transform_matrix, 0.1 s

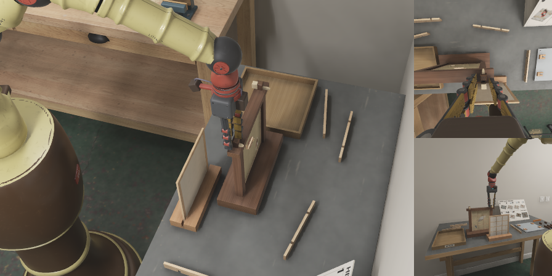R 679 -97 286, 1 0 -100, -37 -93 0, 30. Camera 690 -983 1355, -5 64 -77, 100 -3 -9
matrix: 0.928 -0.372 0.005 0.679 -0.372 -0.928 0.000 -0.097 0.005 -0.002 -1.000 0.286; gripper: 0.030

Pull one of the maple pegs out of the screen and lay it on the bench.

matrix: 0.928 -0.371 0.000 0.667 -0.371 -0.928 0.002 -0.092 -0.001 -0.002 -1.000 0.285
